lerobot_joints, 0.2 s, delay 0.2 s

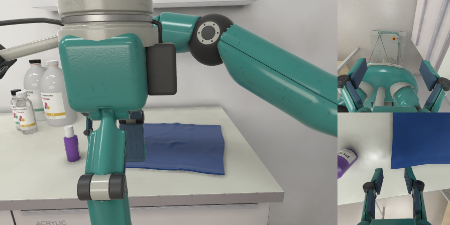R joints 20 45 49 -19 81 81, 570 -452 964, -2 1 -100, -99 15 3, 42. L joints -43 37 74 -15 83 46, 434 -68 1098, 0 0 -100, 0 -100 0, 96. Torso joints 530. Camera 393 113 1232, 0 -95 -32, -100 1 -3
{"right_j1.pos": 20.4, "right_j2.pos": 45.0, "right_j3.pos": 48.9, "right_j4.pos": -18.8, "right_j5.pos": 81.0, "right_j6.pos": 80.7, "right_grip.pos": 44, "left_j1.pos": -42.8, "left_j2.pos": 37.1, "left_j3.pos": 74.3, "left_j4.pos": -14.6, "left_j5.pos": 82.8, "left_j6.pos": 46.5, "left_grip.pos": 100, "t1.pos": 530.0}

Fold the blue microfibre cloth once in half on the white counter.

{"right_j1.pos": 21.6, "right_j2.pos": 45.5, "right_j3.pos": 54.8, "right_j4.pos": -19.9, "right_j5.pos": 74.5, "right_j6.pos": 82.9, "right_grip.pos": 44, "left_j1.pos": -42.8, "left_j2.pos": 37.1, "left_j3.pos": 74.3, "left_j4.pos": -14.6, "left_j5.pos": 82.8, "left_j6.pos": 46.5, "left_grip.pos": 100, "t1.pos": 530.0}
